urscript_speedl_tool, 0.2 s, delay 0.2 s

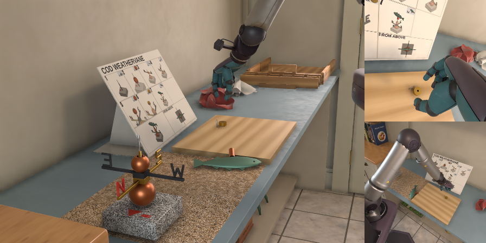R 119 322 1398, -8 100 -5, -50 1 86, 26, tips 15 18 124, 15 75 125, 6 43 75, -10 40 66, -22 40 60. Base. Camera 1257, -1 28 96, 100 3 0

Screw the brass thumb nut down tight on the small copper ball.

speedl(in_tool([-0.024, 0.017, 0.046, 0.00, 0.00, 0.00]), a=5)
rq_move(185)
set_thumb([0.000, 0.000, 0.000])
set_index([0.000, 0.000, 0.000])
set_middle([0.000, 0.000, 0.000])
set_ring([0.000, 0.000, 0.000])
set_little([0.000, 0.000, 0.000])
set_base([0.000, 0.000, 0.00])
